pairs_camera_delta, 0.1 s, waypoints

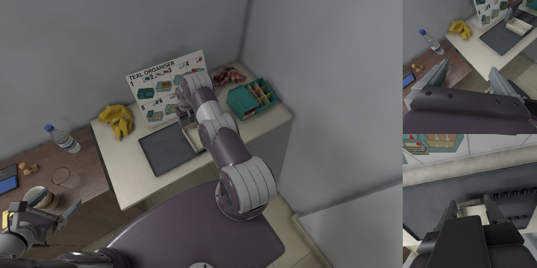R -76 -70 1049, 0 52 86, 86 -44 26, 65. L -433 200 599, 4 -35 94, 93 37 10, 94. Base. Head -30 59. Camera 921, 0 -51 -86

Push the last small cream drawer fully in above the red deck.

R: position x=+0 y=+14 z=+20 rotation rx=+0.4 ry=-0.5 rz=+0.5 | L: position x=+0 y=+0 z=+0 rotation rx=+0.1 ry=+0.0 rz=+0.0 | base forward=+0 left=+1 turn_left=+0.0 | head pan=+0.9 tilt=-0.1
